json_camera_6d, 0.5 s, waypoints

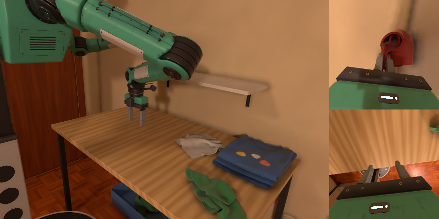R -129 52 1007, -3 95 32, 74 24 -63, 65. L -3 -426 1517, 76 15 63, -30 95 13, 9. Base. Camera 584, 4 -95 -32
{"right": {"position": [-0.129, 0.052, 1.007], "rotation": [0.670, -0.213, 0.711, 0.741, 0.236, -0.628], "gripper": 0.065}, "left": {"position": [-0.003, -0.426, 1.517], "rotation": [0.578, 0.285, -0.764, -0.298, 0.946, 0.128], "gripper": 0.009}, "base": [0.000, 0.000, 0.000]}

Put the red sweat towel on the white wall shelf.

{"right": {"position": [-0.129, 0.051, 1.007], "rotation": [0.670, -0.214, 0.711, 0.741, 0.236, -0.628], "gripper": 0.065}, "left": {"position": [-0.068, -0.330, 1.476], "rotation": [0.681, 0.262, -0.683, -0.226, 0.963, 0.144], "gripper": 0.007}, "base": [0.000, 0.000, 0.000]}
